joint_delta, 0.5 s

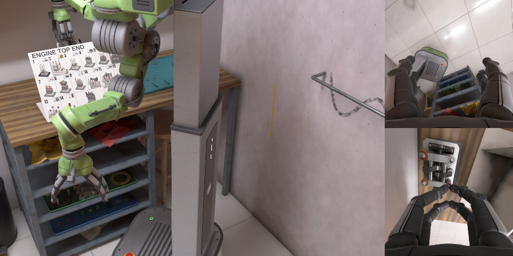R joints 14 50 27 35 59 -146 -109, 661 -342 1044, 0 0 -100, -89 45 0, 0, tips 18 -7 146, 18 9 147, -18 5 145, -18 -6 145. L joints 87 -63 94 75 130 135 -116, 96 469 924, 0 0 -100, 93 37 0, 126, tips 18 74 147, 18 -74 147, -18 -74 147, -18 74 147. Torso joints 741. Base. Camera -506 1272 1782, 26 -80 -54, -95 -32 2

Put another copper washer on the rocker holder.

R496501486507487517491499t500509496i500484493m500489495r500511495 B500500500
